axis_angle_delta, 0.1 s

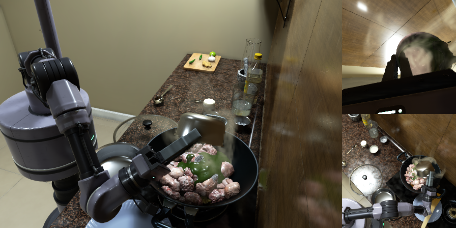R 658 -219 389, 68 54 49, 3 64 -76, 8. Camera 754 -688 764, -26 79 -55, 95 32 1

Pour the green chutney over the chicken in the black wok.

position: 0.0 0.0 0.0; rotation: 0.95 -0.30 -0.02 0.1; gripper: 0.0
